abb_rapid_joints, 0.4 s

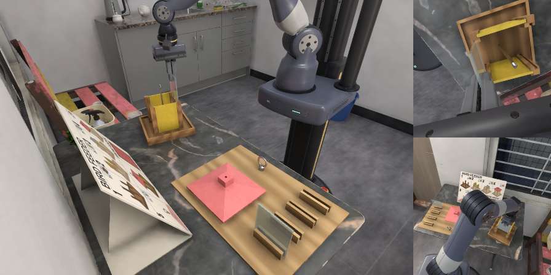R joints 39 38 82 0 60 -109, 429 -299 213, 0 1 -100, 94 -34 0, 3. Torso joints 528. Base. Camera 925 451 545, -54 -62 -57, -74 68 -4
MoveAbsJ [39.1,37.5,82.2,0.4,60.3,-109.2], vmax, fine, tool0;
g_MoveTo 2.8;
Set_torso [527.7];
Set_base [0.0,0.0,0.0];

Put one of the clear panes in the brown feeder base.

MoveAbsJ [39.2,38.4,82.9,0.4,58.6,-109.3], vmax, fine, tool0;
g_MoveTo 0.0;
